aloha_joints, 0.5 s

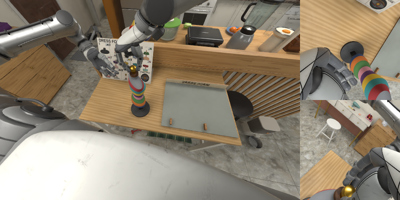R joints 123 31 -90 116 120 -32 -3, 402 190 376, 1 -5 -100, -23 97 -5, 21, tips 15 30 134, 25 66 135, 7 70 135, -11 41 63. L joints 21 88 -18 116 137 -81 99, 431 314 300, -35 -93 -10, -7 -8 99, 27, tips 14 -24 135, 25 -68 137, 7 -66 137, -11 -43 72. Torso joints 814. Base. Camera 120 24 656, 49 16 -86, 31 -95 0
[0.375, 1.542, -0.311, 2.028, 2.384, -1.416, 1.723, 0.26, 0.014, -0.024, 0.135, 0.025, -0.068, 0.137, 0.007, -0.066, 0.137, -0.011, -0.043, 0.072, 2.139, 0.536, -1.567, 2.029, 2.094, -0.562, -0.046, 0.21, 0.015, 0.030, 0.134, 0.025, 0.066, 0.135, 0.007, 0.070, 0.135, -0.011, 0.041, 0.063, 0.814, 0.000, 0.000, 0.000]

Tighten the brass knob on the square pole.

[0.377, 1.540, -0.312, 2.027, 2.383, -1.417, 1.725, 0.26, 0.014, -0.024, 0.135, 0.025, -0.067, 0.137, 0.006, -0.066, 0.137, -0.011, -0.043, 0.072, 2.266, 0.533, -1.701, 2.085, 2.005, -0.413, 0.204, 0.06, 0.016, 0.037, 0.133, 0.025, 0.064, 0.135, 0.007, 0.066, 0.134, -0.011, 0.041, 0.063, 0.813, 0.000, 0.000, 0.000]
